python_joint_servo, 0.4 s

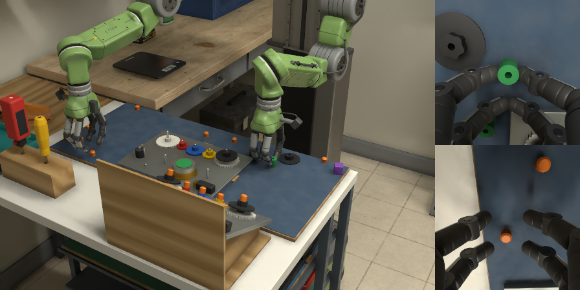R joints 1 58 -3 27 150 99 -38, 681 -214 47, 0 0 -100, -99 -11 0, 30, tips 19 -23 147, 18 23 146, -18 23 146, -18 -23 147. L joints 0 -6 16 102 122 145 -51, 425 200 32, 0 0 -100, 99 12 0, 14, tips 18 15 146, 18 -15 146, -18 -4 146, -18 7 146. Torso joints 807. Base. Camera 1470 883 793, -67 -54 -50, -63 78 -1
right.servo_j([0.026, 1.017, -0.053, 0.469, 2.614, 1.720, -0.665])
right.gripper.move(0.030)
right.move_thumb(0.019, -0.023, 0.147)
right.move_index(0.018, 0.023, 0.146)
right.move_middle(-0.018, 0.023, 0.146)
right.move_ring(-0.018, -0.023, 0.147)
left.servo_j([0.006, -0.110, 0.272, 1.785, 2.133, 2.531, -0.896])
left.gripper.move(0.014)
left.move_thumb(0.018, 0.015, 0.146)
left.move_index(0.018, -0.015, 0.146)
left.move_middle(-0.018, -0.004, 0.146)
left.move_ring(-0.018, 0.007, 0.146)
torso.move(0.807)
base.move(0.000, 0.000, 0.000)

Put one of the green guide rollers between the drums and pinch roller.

right.move_middle(-0.018, 0.023, 0.147)
left.servo_j([0.008, -0.123, 0.313, 1.785, 2.083, 2.593, -0.947])
left.gripper.move(0.000)
left.move_thumb(0.018, 0.000, 0.139)
left.move_index(0.018, 0.007, 0.136)
left.move_middle(-0.018, 0.018, 0.133)
left.move_ring(-0.018, -0.015, 0.133)
